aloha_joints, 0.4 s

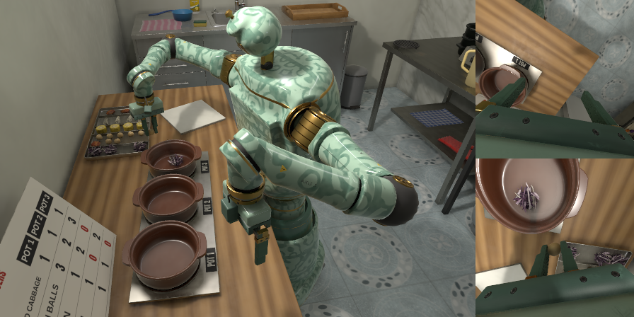R joints 117 64 -104 123 -118 104 -72, 434 -285 129, 0 -1 -100, 99 11 0, 23. L joints 137 81 -101 113 160 -142 89, 400 421 253, 0 0 -100, 0 100 0, 110. Torso joints 241. Base. Camera 612 823 794, -35 -72 -60, -89 45 -1
[2.397, 1.420, -1.762, 1.971, 2.789, -2.473, 1.551, 1.00, 2.046, 1.120, -1.818, 2.139, -2.058, 1.820, -1.249, 0.21, 0.241, 0.000, 0.000, 0.000]

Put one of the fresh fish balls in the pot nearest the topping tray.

[2.397, 1.420, -1.763, 1.972, 2.789, -2.472, 1.552, 1.00, 1.909, 0.984, -1.815, 2.236, -2.118, 1.701, -1.105, 0.19, 0.241, 0.000, 0.000, 0.000]
